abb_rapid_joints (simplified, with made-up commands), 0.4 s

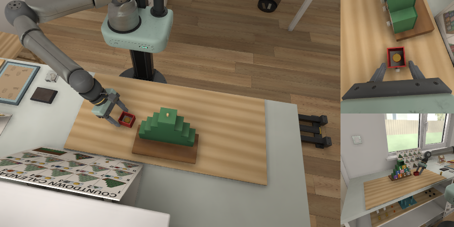R joints 55 86 83 116 -79 55 -23, 513 110 36, 8 47 -88, 99 -17 0, 63. Torso joints 475. Base. Camera 855 366 819, -45 -7 -89, -18 98 2
MoveAbsJ [54.6,86.4,82.6,115.9,-78.9,55.5,-23.3], v10, fine, tool0;
g_MoveTo 63.4;
Set_torso [475.4];
Set_base [0.0,0.0,0.0];

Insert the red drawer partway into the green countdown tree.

MoveAbsJ [54.5,86.0,82.2,115.9,-78.8,55.1,-23.3], v10, fine, tool0;
Set_torso [472.0];
Set_base [0.0,0.2,0.0];
